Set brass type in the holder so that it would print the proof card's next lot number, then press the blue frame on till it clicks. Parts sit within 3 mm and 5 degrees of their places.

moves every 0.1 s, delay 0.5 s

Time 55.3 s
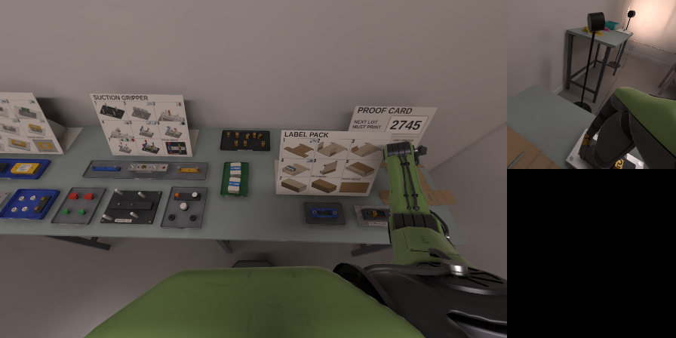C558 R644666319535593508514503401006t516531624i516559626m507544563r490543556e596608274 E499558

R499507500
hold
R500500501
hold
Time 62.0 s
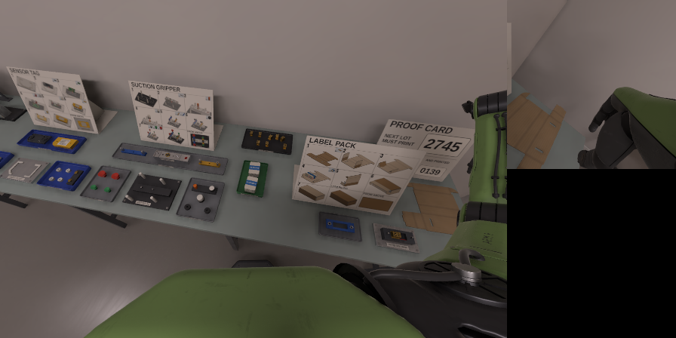C558 R671614320505596474597489477019t516523624i515570625m506543574r490540566e614585275 E499558

B503500583
B503500582
B503500580
B503500577
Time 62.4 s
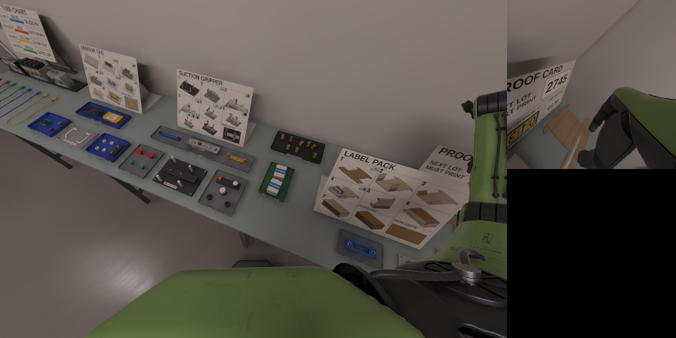C558 R671614321505596474597489477019t516523624i515570625m506543574r490540566e614585275 E499558

B502500573
B502500567
B502500561
B502500554
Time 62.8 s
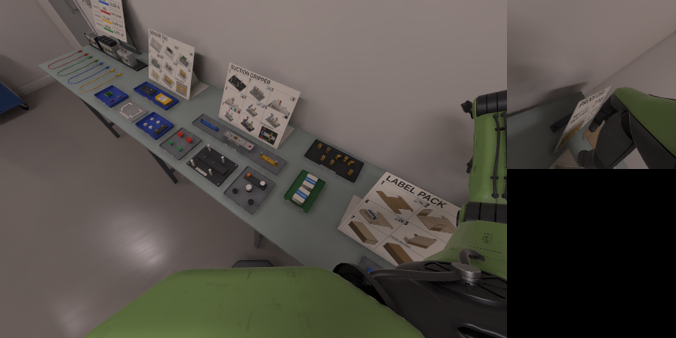C558 R671614321505596474597489477019t516523624i515570625m506543574r490540566e616585272 E499558

R501500499 B502500546
B502500537
B501500528
B501500519
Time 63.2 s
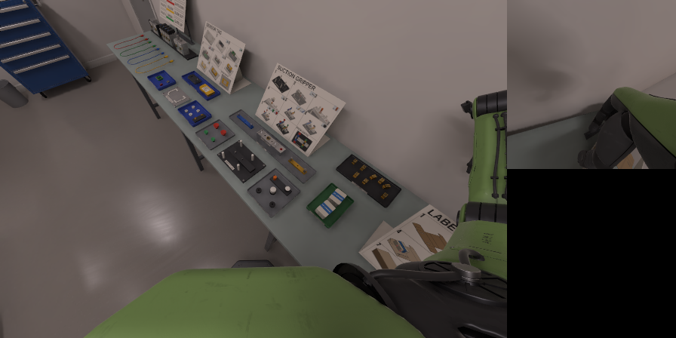C558 R671614320505596474597489477019t516523624i515570625m506543574r490540566e616585271 E499558

B501500509
R501499499500501500500
hold
hold
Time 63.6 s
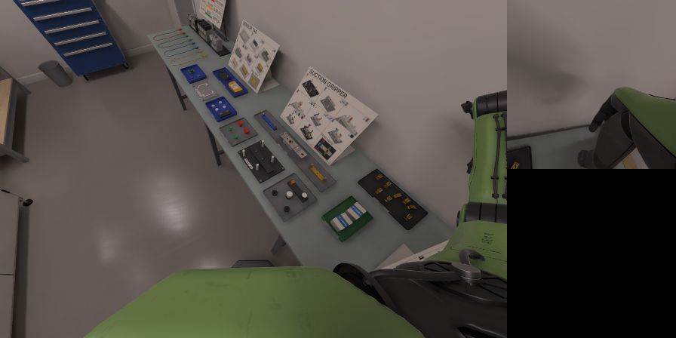C558 R671614320505596473597488477019t516523624i515570625m506543574r490540566e616585271 E499558

R500500500
hold
hold
hold
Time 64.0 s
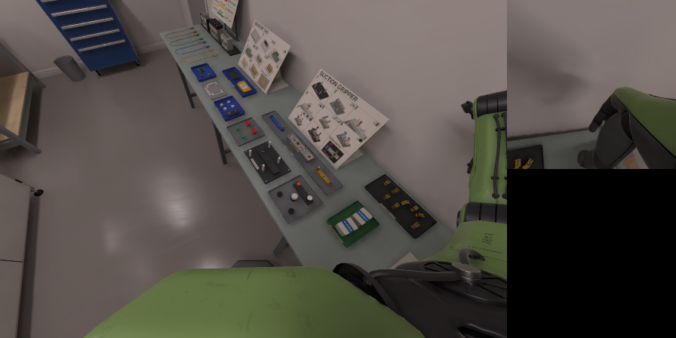C558 R671614320505596474597489477019t516523624i515570625m506543574r490540566e616585271 E499558

R500504500e500504500
R500510500e500511500
R499517500e500517500
R500522500e500520500
R500525500e499522500
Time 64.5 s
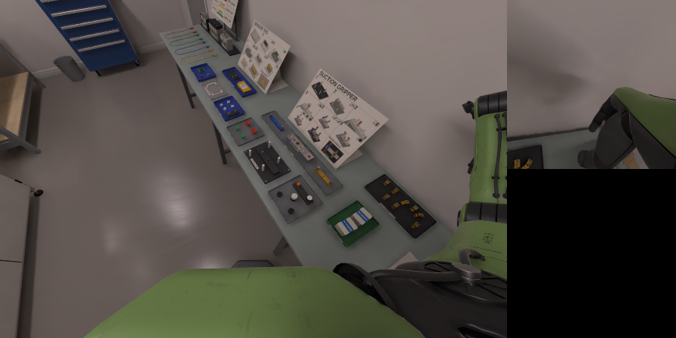C558 R672614320505596474597489477019t516523624i515570625m506543574r490540566e616585272 E499558

R500524500e499522500
R499522500e500521500
R499519500e500520500
R499519500e500520500
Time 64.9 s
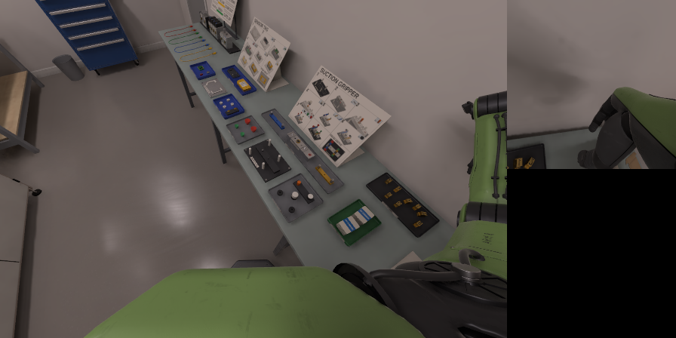C558 R672614320505596474597489477019t516523624i515570625m506543574r490540566e616584272 E499558

R500520500e500520500
R500519500e500520500
R500519500e500520500
R500519500e500520500
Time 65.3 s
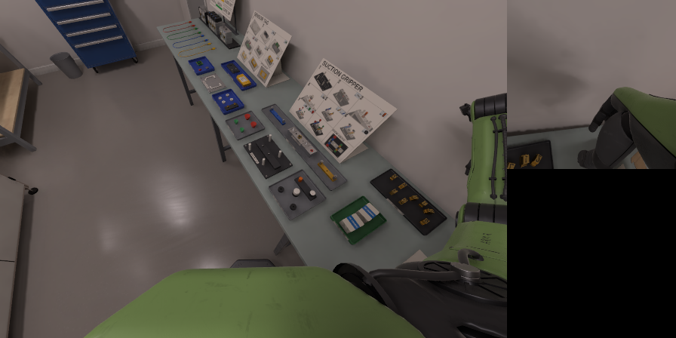C558 R672616320505596473597489477019t516523624i515570625m506543574r490540566e616586271 E499558

R500520500e500521500
R499521500e500522500
R499521500e500522500
R500520500e500521500
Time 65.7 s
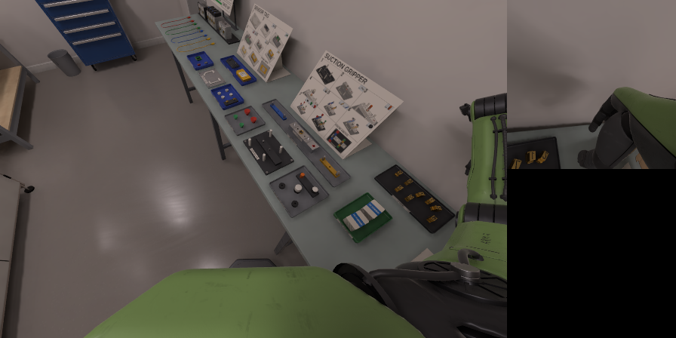C558 R672616320505596474597489477019t516523624i515570625m506543574r490540566e616585271 E499558

R500517500e501520501
R500511500e501515501
R500505500
hold
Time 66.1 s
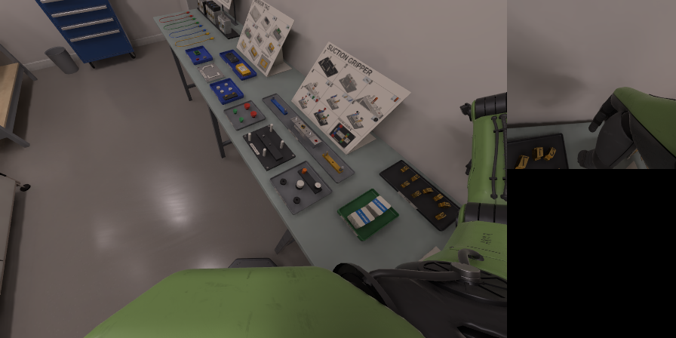C558 R672615320505596473597489477019t516523624i515570625m506543574r490540566e616586271 E499558

hold
hold
hold
R498509502499497502500
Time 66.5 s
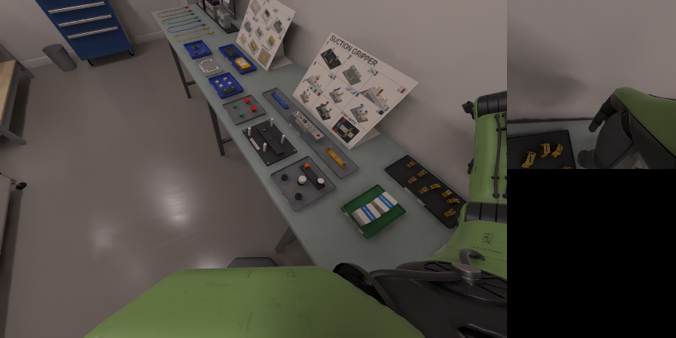C558 R672614320505596473597489477019t516523624i515570625m506543574r490540566e616585272 E499558

R497519504497494503500
R495530506495490505500
R494539508495488506500
R493543510496487505500
R493541511497487505500
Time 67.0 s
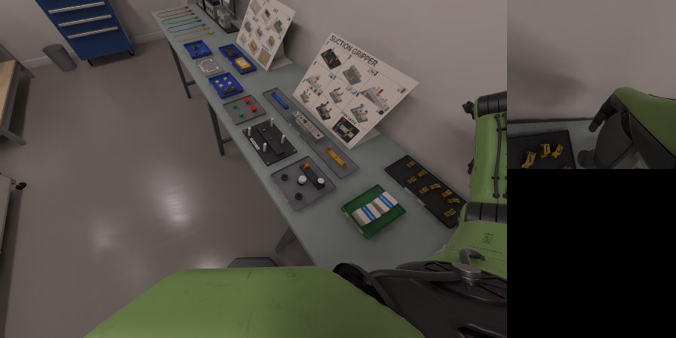C558 R672614320505596474597489477019t516523624i515570625m506543574r490540566e616585272 E499558

R494532511499490504500
R495521509500494502500
R497510505501497501500
hold
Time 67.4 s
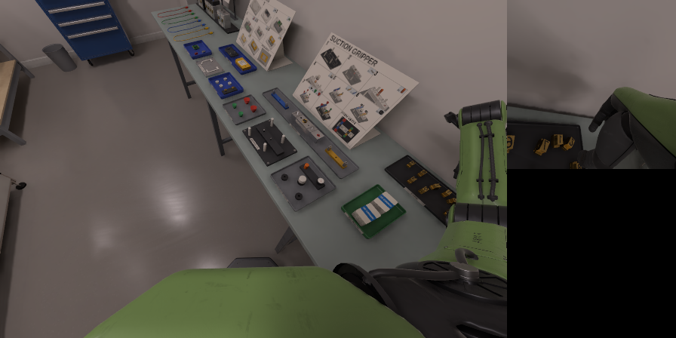C558 R670626322502595468599494490019t516523624i515570625m506543574r490540566e613590273 E499558

hold
hold
R506506500501500500500
R512512499502500500500
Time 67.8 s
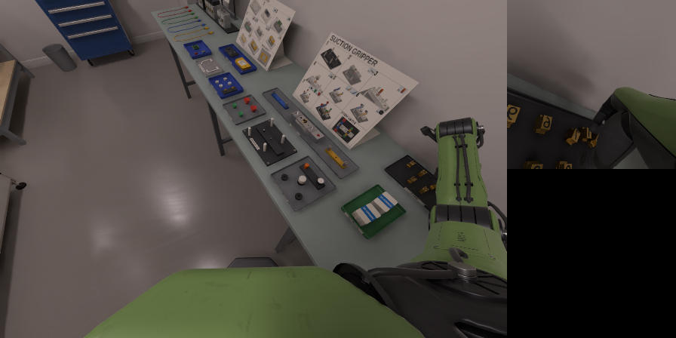C558 R667640326502594466600500505019t516523624i515570625m506543574r490540566e609594274 E499558

R510515499502500500500
R505514500502500500500
R502509500
hold
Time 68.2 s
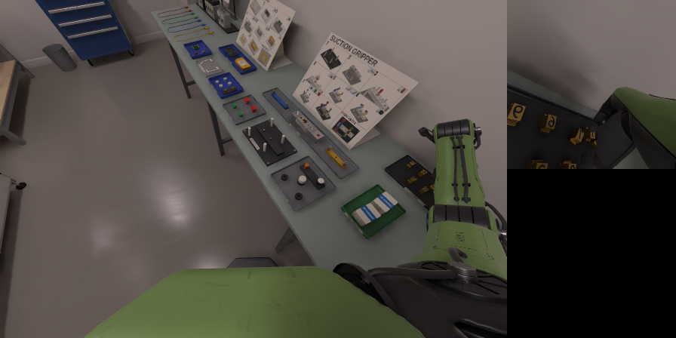C558 R667641327502594466600500505019t516523624i515570625m506543574r490540566e609595274 E499558

hold
hold
R499501500t500505500i500496500
R499503500
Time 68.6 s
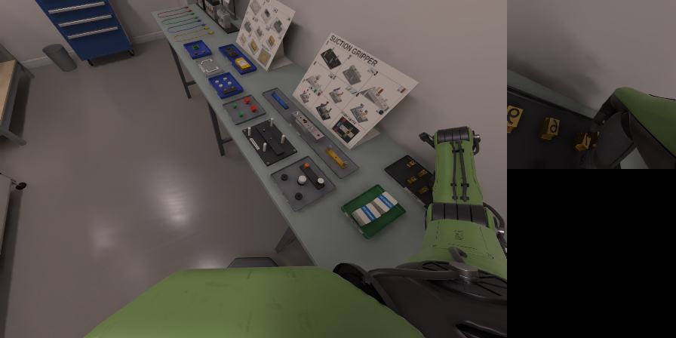C558 R671647326501595469600500505019t516523624i515570625m506543574r490540566e608595275 E499558

Rt500505500i500496500
Rt500504500i500496500
Rt499504500i500496500
Rt499504500i500496500
Rt499504500i500496500
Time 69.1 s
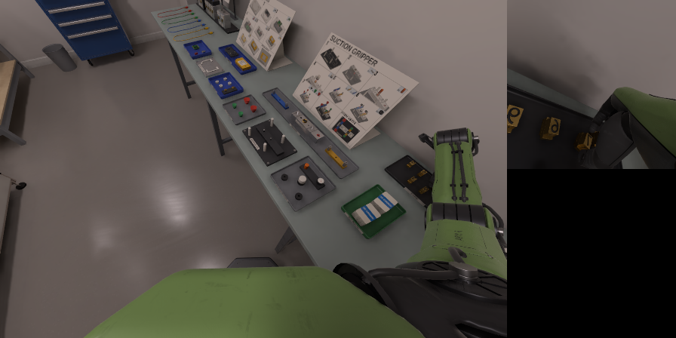C558 R671647326501595469600500505015t516526624i515568625m506543574r490540566e608595275 E499558

R500498500t500501500i500499500
R500491500499500499500t501506498i501494498m500500499r500500499
R500481501498499499500t502511496i502489496m500500497r500500497
R499469507498496499500t501514495i502487495
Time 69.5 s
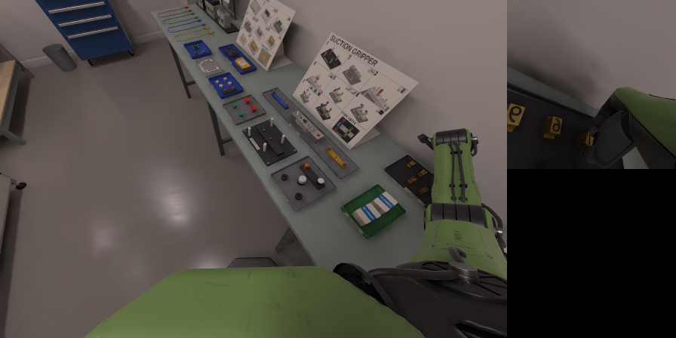C558 R671648326501595469600500505008t515531624i515564625m506543574r490540566e608595275 E499558

R497461514498492499500m500500497r500500497
R495458520499487499500i502487496m500500497r500500497
R493458525500484499500m500500497
R491459528500483498500m500500497r500500497
